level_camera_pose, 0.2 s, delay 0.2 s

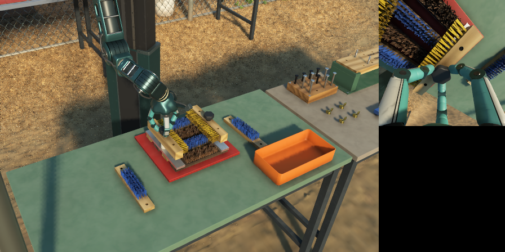R -59 917 1170, 0 100 -1, -73 0 -68, 34, tips 0 -27 151, 21 12 152, -22 13 152. Base. Camera 1044, 2 61 79, 100 -4 0
R485729543500600499427500432034t500500500i500500500m500500500 B500500500

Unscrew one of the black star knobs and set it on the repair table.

R485729543500600500405500469037t500498500i501501500m499501500
